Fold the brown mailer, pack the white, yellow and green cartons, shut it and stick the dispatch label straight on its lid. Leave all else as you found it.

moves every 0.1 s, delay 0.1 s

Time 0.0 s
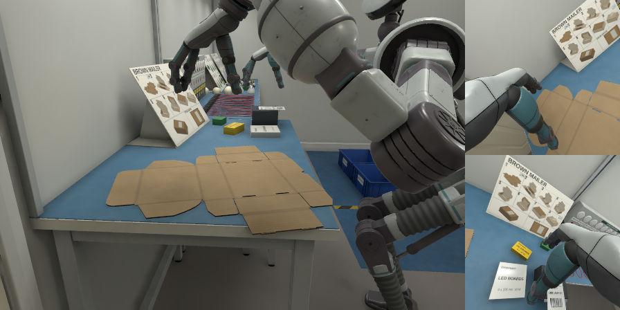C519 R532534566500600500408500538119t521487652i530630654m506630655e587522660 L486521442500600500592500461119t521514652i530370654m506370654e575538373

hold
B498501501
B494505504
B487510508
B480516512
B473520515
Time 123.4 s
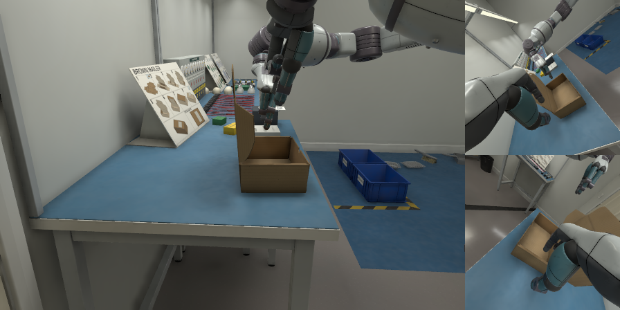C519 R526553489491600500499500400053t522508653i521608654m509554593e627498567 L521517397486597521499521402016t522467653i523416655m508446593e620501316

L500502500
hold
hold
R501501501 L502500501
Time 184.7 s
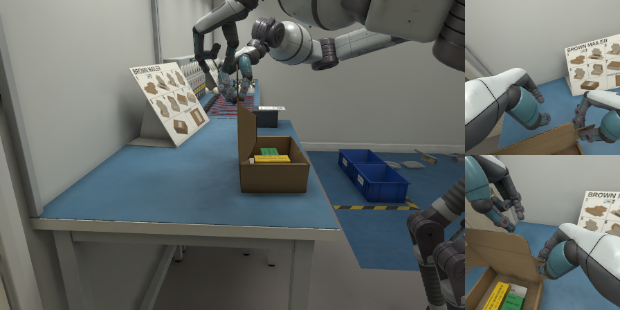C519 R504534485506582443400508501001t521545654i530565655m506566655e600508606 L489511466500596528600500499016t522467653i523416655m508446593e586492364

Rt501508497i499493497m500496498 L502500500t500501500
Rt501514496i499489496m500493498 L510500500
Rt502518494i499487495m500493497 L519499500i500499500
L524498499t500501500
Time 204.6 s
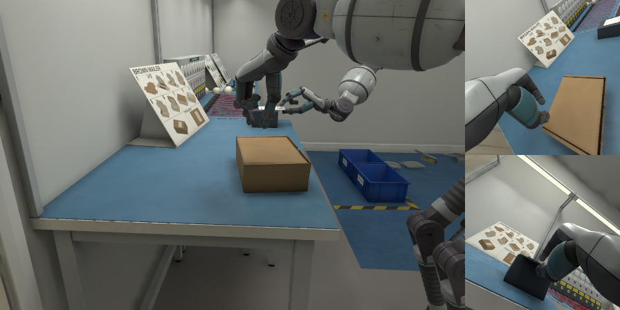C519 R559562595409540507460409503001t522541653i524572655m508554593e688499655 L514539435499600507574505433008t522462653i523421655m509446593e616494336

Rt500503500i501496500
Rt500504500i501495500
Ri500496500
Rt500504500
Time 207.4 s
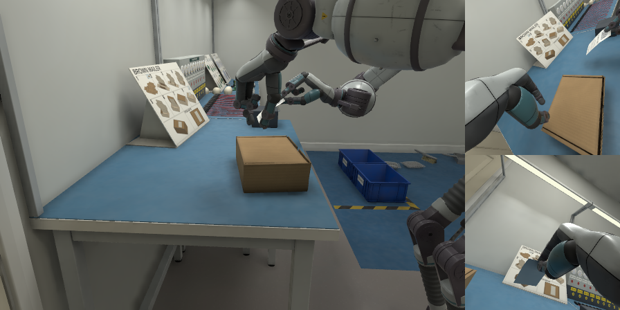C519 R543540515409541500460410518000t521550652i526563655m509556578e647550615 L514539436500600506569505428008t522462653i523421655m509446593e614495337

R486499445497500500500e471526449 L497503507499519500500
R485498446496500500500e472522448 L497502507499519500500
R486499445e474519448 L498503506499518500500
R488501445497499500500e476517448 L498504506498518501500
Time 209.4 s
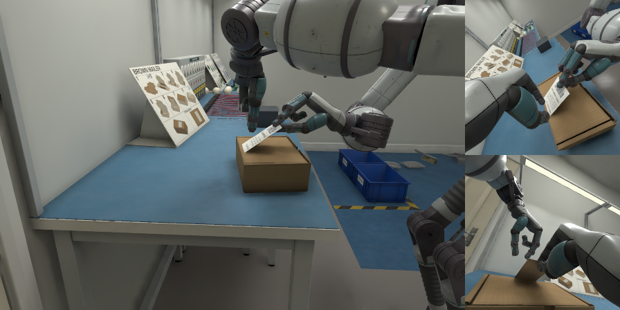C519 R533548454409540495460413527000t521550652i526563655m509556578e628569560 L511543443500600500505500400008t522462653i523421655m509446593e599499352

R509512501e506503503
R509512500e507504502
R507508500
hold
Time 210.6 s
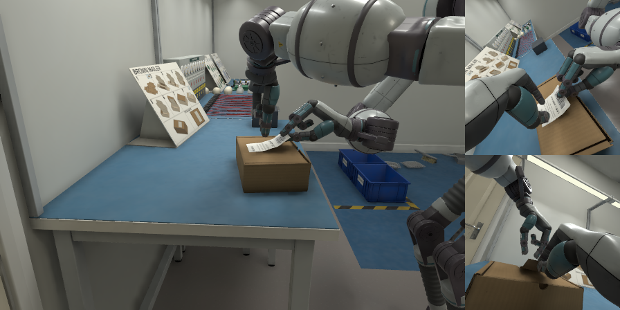C519 R537554455414550494450417526000t521549652i526563655m509556578e631571562 L522550452500600500505500400008t522462653i523422655m509446593e602503351

R498504499501500483500e495499493 L502518503
R498503500501500483500e495499491 L501514501
R498503500501500484500 L500510500
R498504500501500485500t506523491 L500510500
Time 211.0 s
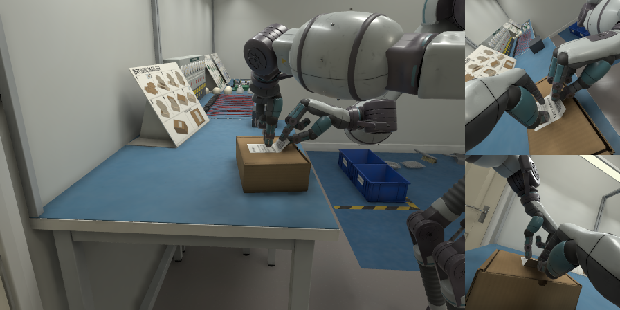C519 R537557455427569494432431525000t521550652i526563655m509556578e629570558 L523557453500600500505500400008t522462653i523422655m509446593e602506351

R498504500501500490500 L500510500
L500509500
L500508499
hold
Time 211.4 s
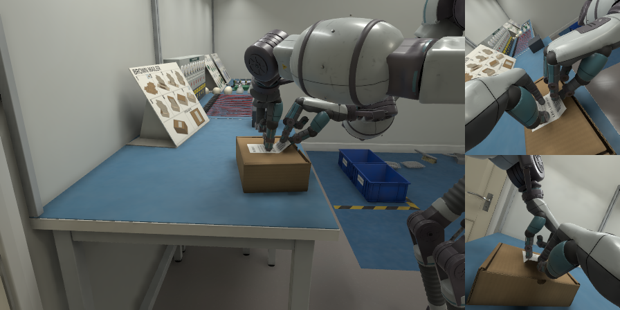C519 R538557455435576494425438524000t521549652i526563655m509556578e628570556 L523559453500600501505501400008t522462653i523423655m509446593e603507351

Li500498500
hold
Lt500500501
Lt500499500i500501500
Lt500496499i500505499m500500497
R498502500t504512496i502487495 Lt500493498i501508498m500501496
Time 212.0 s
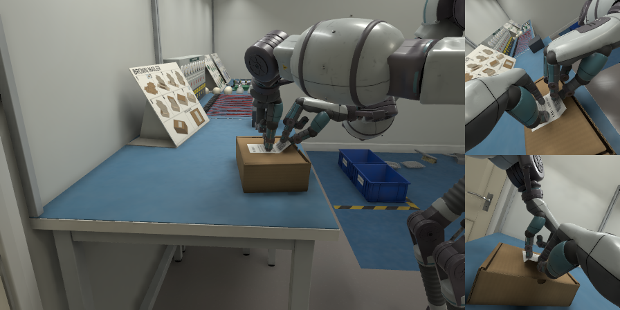C519 R538557455435576494425438524000t521549652i526563655m509556578e628570556 L523559453500600501505501400007t522462653i523422654m509446593e602507351

R497501500t499500500i500499500 Lt500494499m500501496
R497500500t500499500i500501500 Li501505499m500500496
R497500500 Lt501500500m500500496
R498500500t501500500i500503501 Lt500502501i500500501m500500496
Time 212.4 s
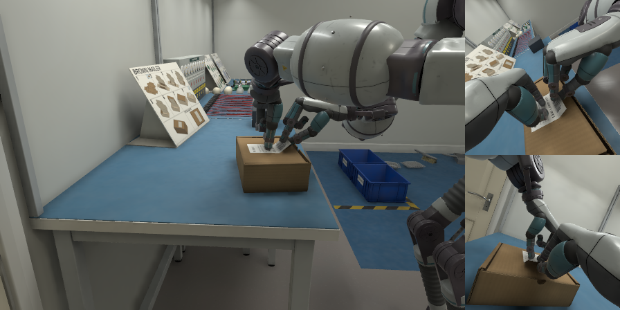C519 R537557455436576495425439524000t521547653i526563655m509556578e628570556 L523559453500600501505501400000t521455651i524427653m509446587e603507351

R500500500t501500499i499507501 Lt500504501i500499501m500500496
R502500500t501497499i499509499m500500501 Lt500505501i499497501m500499497
R504500500t501493500i498514501m500499506 Lt500505501i499496501m500499500
R505499500t500492500i498511500m500500507e500499501 Lt500505501m500500503
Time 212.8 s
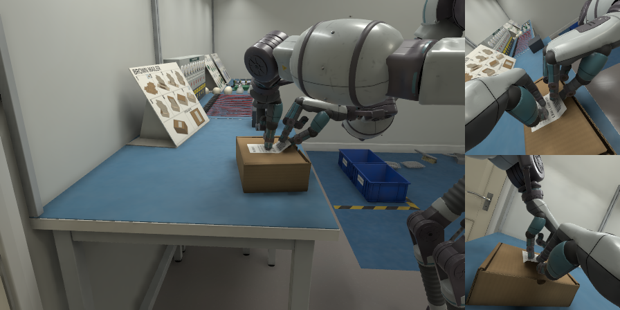C519 R537557455436576495425439524000t521544652i525568655m509556579e629570556 L523559454500600501505501400000t522456652i524428653m509445583e602507351

R506498499t500494501i499504500m500499505e500499501 Lt500505501i499495501m500500504
R507498499t500494501m500498506 Lm500500504
R508498499t500494501m500498505 Lt499505501m500500503
R507498499m500500506 Lm500500503
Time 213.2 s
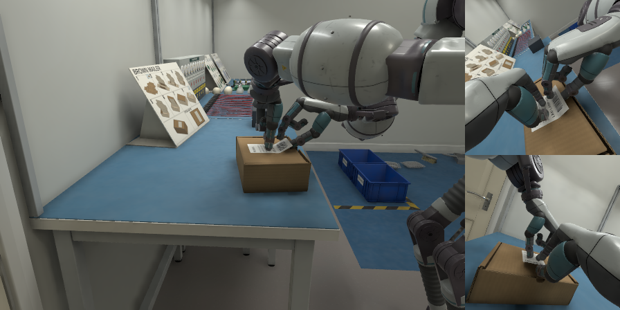C519 R539557455435576495425438524004t522541653i524576655m509554588e629570557 L523559453500600501505501400000t522457652i524428653m509446587e602507351

R506498498m500500503
Rt499494501m500501503 Lt499503501
Rt499494501 Li499497501
R500501500 Lm500500499
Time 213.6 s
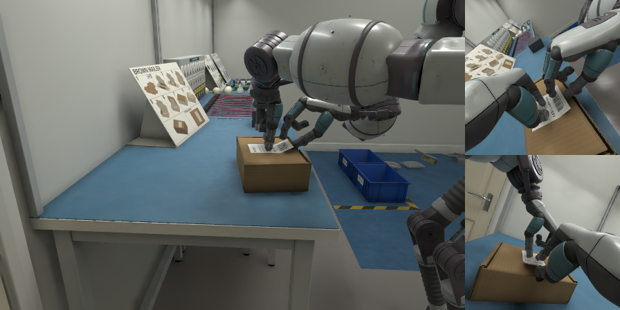C519 R541557455435576495425438524008t522536653i524575655m509554593e629571557 L523559453500600500505500400001t522458652i524427653m509446590e603507351

Rt499498500
Rt499499500
R499502500t499500500
R500502500 Li499496501
R502502500t499501501 Lm500500501
R503501500
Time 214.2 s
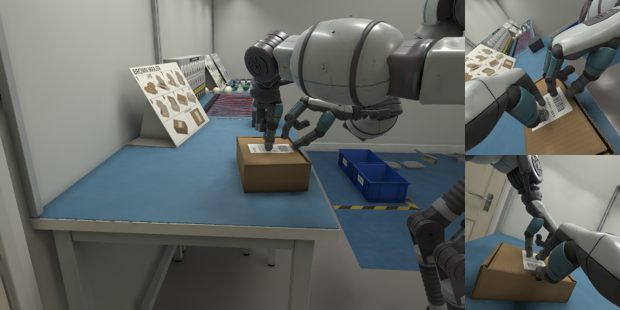C519 R541557455436576495425439524008t521537653i524575655m509555593e630571557 L523559453500600500505500400001t522458652i524427653m509446589e602507351

R503501500
R502501500t499500500
hold
Li499497501
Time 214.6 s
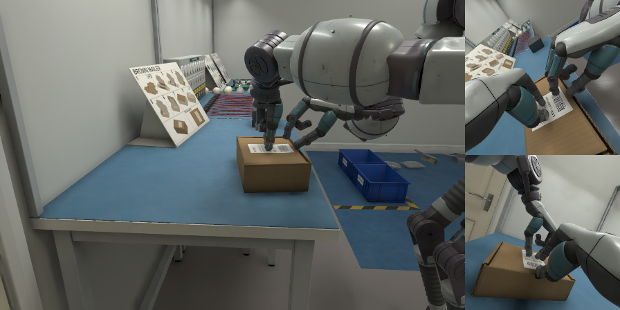C519 R542557455436576495425438524006t521539654i524575655m509555593e630571557 L523559453500600500505500400001t522458652i524427653m509446590e602507351

hold
Rt500499500
hold
Rt501500500
Li499496501
Lt499504501
R498501499
hold
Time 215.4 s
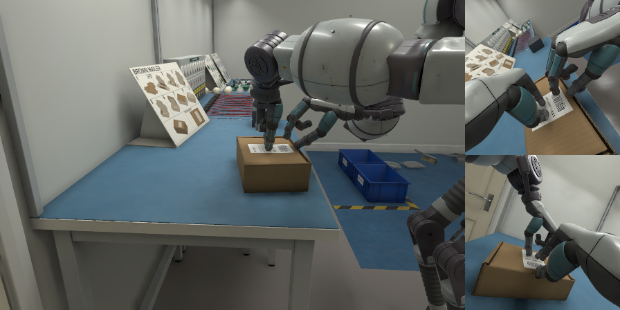C519 R542557455436576495425438524006t521538654i524575655m509555593e630571557 L523559453500600500505500400001t522458652i524427653m509446590e602507351

Rt500501500
hold
hold
R509498501t500501500e502501502 L493500500
R519495504t500500499i500502500e505503504 L486495500
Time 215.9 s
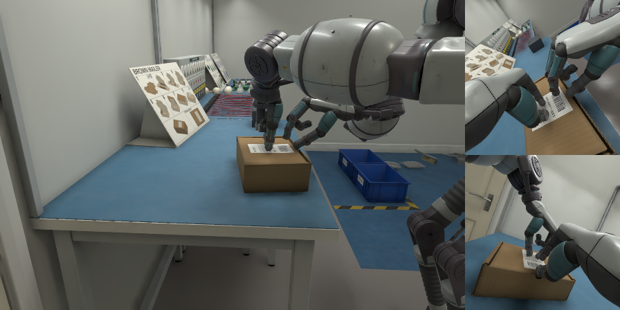C519 R543557455436576495425438524005t522540654i524575655m509555593e631571557 L523559453500600500505500400003t522459652i524426653m509446590e602507352

R525493510t500497500i500504500e509504509 L477495500t500502501
R525491517t500499500i500501500e511503514 L475498500t500501501i500498501m500500503
R499500500t500497500i499503500e500500499 L501500500
Rt500494500i499506500e495499493
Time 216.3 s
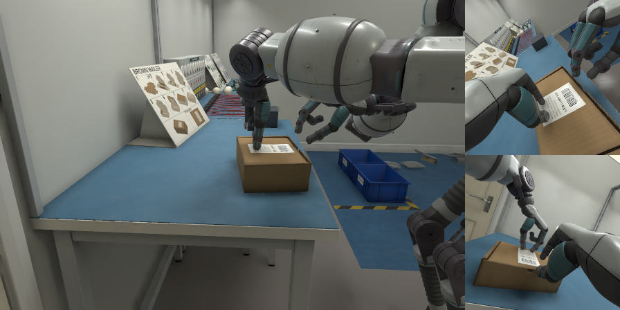C519 R550554459435576494425438524008t521538653i524578655m509555593e634572560 L516558454500600500505500400008t521462653i524422655m509446592e598507355

hold
L500500498
hold
Rt500502500i500499500 L500500502
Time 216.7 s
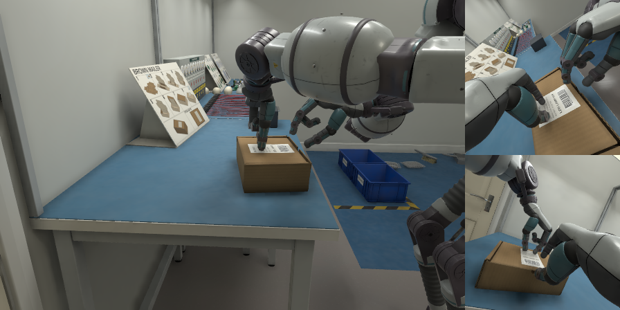C519 R548555456436576495425439524016t521533653i523584655m509555593e632572558 L519558453500600500505500400008t521462654i524422655m509446593e600507354

R506498505 L494500501
R514495511t500506499i500495499m500500499 L486500501
R520492518t500504499i500496499 L485503501
R521491524500499500500t500501500i500499500e510500524 L491508502
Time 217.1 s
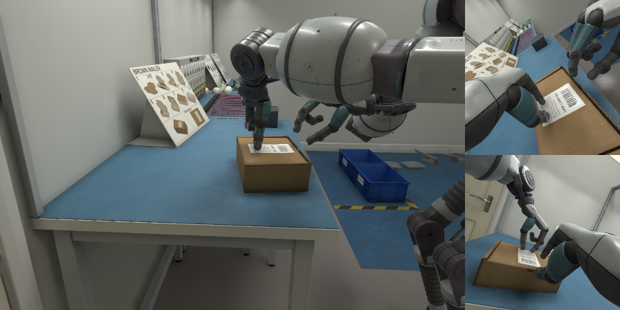C519 R553553460436576495425438524010t521537653i523580654m509555593e635573562 L515558453500600500505500400008t521462654i524422655m509446593e598507356

R519490532502496503500t500494500i499506500e509494541 L502509501
R514490540505492506500t500496501i500503501m500500501e509485560 L511508500
R510490545507490508500t500495500i499504500e512478572 L517509500i499498500
R508489547507489509500t500499500i500501500e515472576 L520509501t502500500
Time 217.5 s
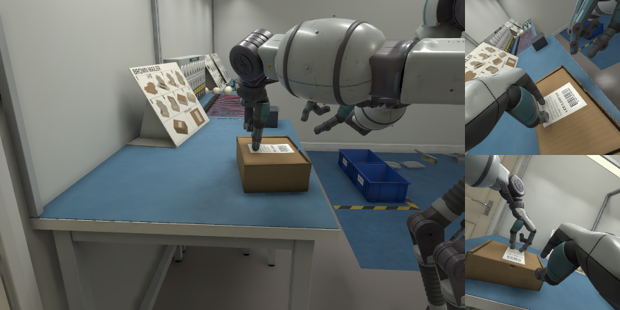C519 R559549475431572493428432514016t521533653i523584655m509555593e639568583 L517558454499600500505500400007t519462653i523423655m509446593e599507355

R509489547506489509500t500496500i499504500e519466577 L521509501t503501500
R509489546506488508500t500493500i499507500e522461576 L522508500
R506492533505491506500t500490500i499509500e518469555 L522508500t503501500
R502497516t500489500i499510500e509484526 L521508501t501501500i499497501
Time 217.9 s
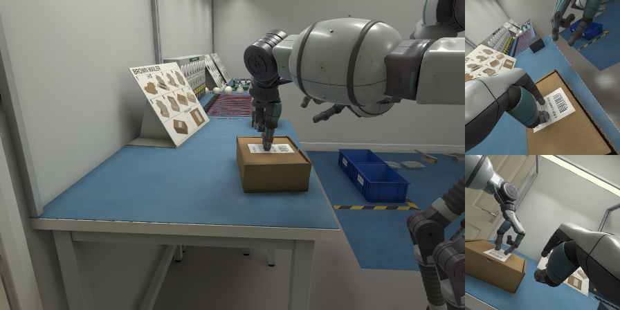C519 R563544493425564488435424497027t521526653i522591655m509555593e647554611 L525559454499600500505500400008t521462653i523423654m509445593e603507351

L520508500
L520508500
R499500499 L521508500t501500500
L522508501
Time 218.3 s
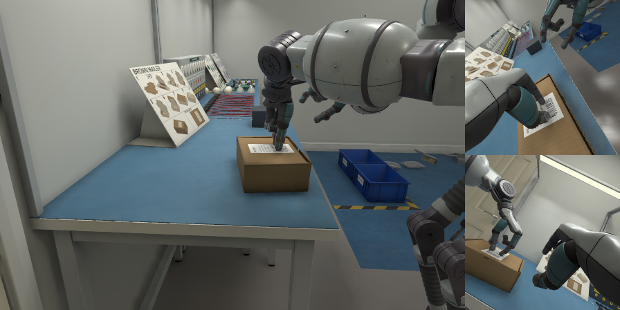C519 R562544493424564487436423497037t521518653i521598655m509555593e648553613 L532559455499600501505501400009t521462653i523422655m509445593e607507347

L517499499
L511486497t500501500i499497500
L505474487500497499500t499502500i499496500e508484487
L504470474501493499500t499501500i500500499e518479479
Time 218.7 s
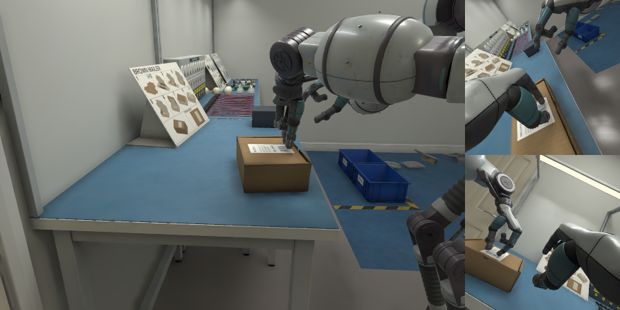C519 R562544493424564487436423497038t521518653i521598655m509555593e648553613 L537554453500600500506500400011t522463653i523419655m509445593e610504344

L506472461502489499500t500504500i500498500e530478471
L508474455503488499500t500502500i500501500e537478469
L508475452504487499500t500504500i500496500e540476469
L506475451504487500500t500501500i500499500
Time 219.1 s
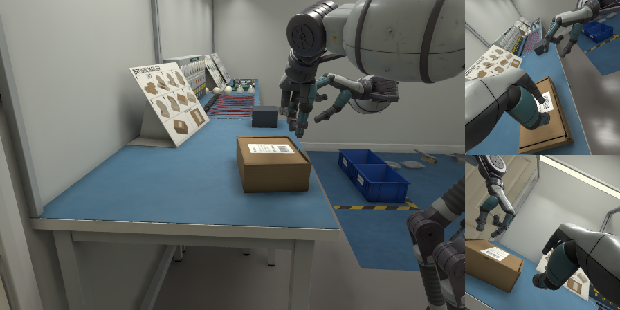C519 R562544493424564487436423497038t521518653i521598655m509555593e648553613 L539543436500600504522504403014t521466653i523418655m509445593e623495332

L506476451503487500500t500504500i499496500
L507475452503488499500t500505500i499495500
L506482466502491499500
L503492484
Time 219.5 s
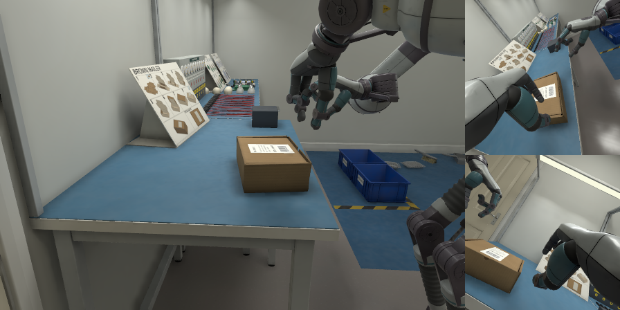C519 R563544493424564487436423497038t521518653i521598655m509555593e648553613 L542533418499600508538508408022t521471653i522412655m509445593e639485322

hold
L498501501
hold
hold
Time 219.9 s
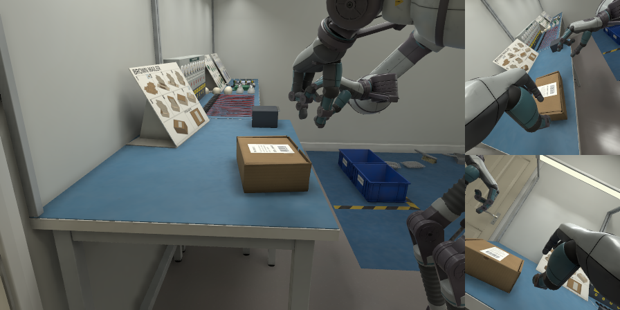C519 R562544493424564487436424497038t521518653i521598655m509555593e648553613 L542533417500600508539508408023t521472653i522412655m509445593e640485322

hold
hold
hold
hold
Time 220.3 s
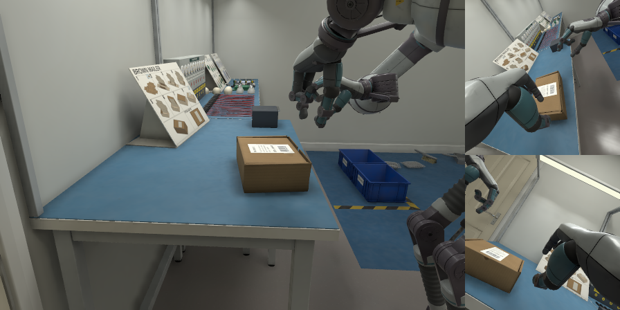C519 R562544493424564487436423497038t521518653i521598655m509555593e648553613 L542533417500600508539508408023t521472653i522412655m509445593e640485322

hold
hold
hold
hold
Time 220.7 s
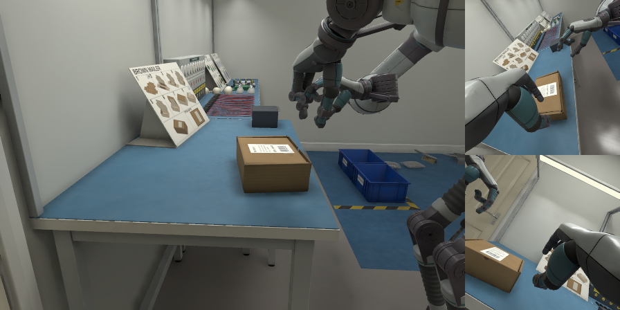C519 R562544493424564487436423497038t521518653i521598655m509555593e648553613 L542533417500600508539508408023t521472653i522412655m509445593e640485322

hold
hold
hold
hold
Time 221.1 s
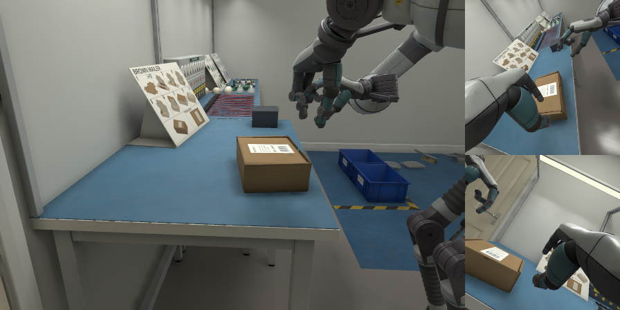C519 R562544493424564487436423497038t521518653i521598655m509555593e648553613 L542533417500600508539508408023t521472653i522412655m509445593e640485322

done
